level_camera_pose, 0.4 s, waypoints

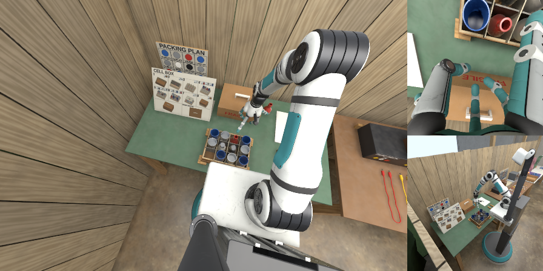R 270 804 491, -1 100 -1, -55 0 84, 38, tips 0 -27 147, 111 -36 131, 16 21 146, -15 22 146, -113 -37 129. Base. Camera 965, 0 90 43, 100 0 0
R568701373499600499445500584038t500500500i500500500m500500500r500500500l500500500 B500500500

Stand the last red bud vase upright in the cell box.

R599701399500600500434500575037i502499499r500499500l501501500
